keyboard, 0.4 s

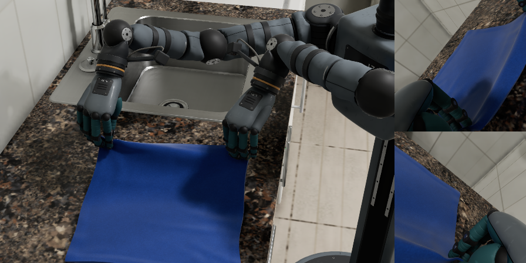R -192 804 1023, -6 99 -10, -26 -11 -96, 0, tips 15 38 125, 22 51 126, 5 51 126, -12 47 122, -28 49 109. L 76 803 991, -5 100 -4, 63 6 77, 1, tips 16 -36 125, 22 -52 126, 4 -51 125, -12 -47 122, -28 -49 110. Camera 1794, 0 61 80, 100 1 0

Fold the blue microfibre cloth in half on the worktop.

R> d3 r56 w28 k2 j3 L> d3 r56 w25 e1 j1 x1
